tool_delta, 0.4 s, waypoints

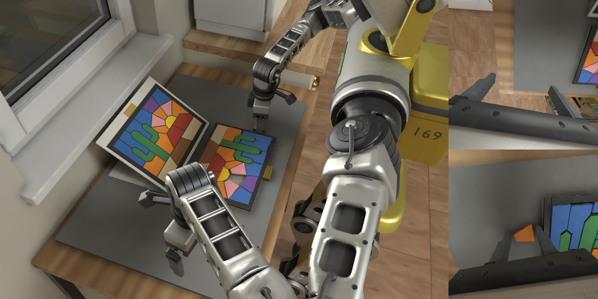R 120 810 829, 0 100 0, -19 0 -98, 49. L -56 669 333, -1 100 0, 50 0 87, 110. Base. Camera 839, 0 75 66, 100 0 0

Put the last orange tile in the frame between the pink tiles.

R500499500500500500492 B499500500
